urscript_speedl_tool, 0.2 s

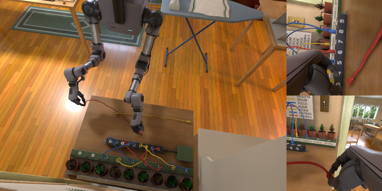R -383 1072 519, 46 85 -28, -32 -14 -94, 0, tips 15 37 124, 21 57 125, 5 45 63, -12 43 56, -28 40 51. L 22 1108 337, 50 67 -55, 61 17 77, 11, tips 15 -28 125, 22 -64 126, 5 -44 74, -11 -40 66, -27 -38 59. Base. Camera 1158, 3 87 48, 100 -3 0

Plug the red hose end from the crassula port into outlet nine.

speedl(in_tool([0.000, 0.000, 0.000, 0.00, 0.00, 0.00]), a=5) # right
rq_move(254) # right
set_thumb([0.000, 0.000, 0.000]) # right
set_index([0.000, 0.000, 0.000]) # right
set_middle([0.000, 0.000, 0.000]) # right
set_ring([0.000, 0.000, 0.000]) # right
set_little([0.000, 0.000, 0.000]) # right
speedl(in_tool([0.027, -0.001, 0.036, 0.25, 0.06, 0.23]), a=5) # left
rq_move(227) # left
set_thumb([0.000, 0.000, 0.000]) # left
set_index([0.000, 0.000, 0.000]) # left
set_middle([0.000, 0.000, 0.000]) # left
set_ring([0.000, 0.000, 0.000]) # left
set_little([0.000, 0.000, 0.000]) # left
set_base([0.000, 0.000, 0.00])
